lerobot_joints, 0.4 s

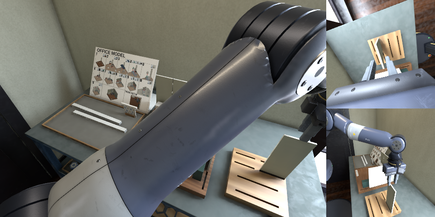R joints 41 64 35 0 81 52, 542 -423 274, 0 0 -100, -100 6 0, 30. Torso joints 595. Base. Camera 62 -156 660, 71 28 -65, 37 -93 1
{"j1.pos": 41.3, "j2.pos": 63.6, "j3.pos": 35.2, "j4.pos": 0.1, "j5.pos": 81.2, "j6.pos": 51.8, "grip.pos": 28, "t1.pos": 595.4, "forward.pos": 0.0, "left.pos": 0.0, "turn_left.pos": 0.0}

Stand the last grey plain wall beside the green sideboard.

{"j1.pos": 41.2, "j2.pos": 64.2, "j3.pos": 35.8, "j4.pos": 0.1, "j5.pos": 80.0, "j6.pos": 51.5, "grip.pos": 20, "t1.pos": 595.4, "forward.pos": 0.0, "left.pos": 0.1, "turn_left.pos": 0.0}
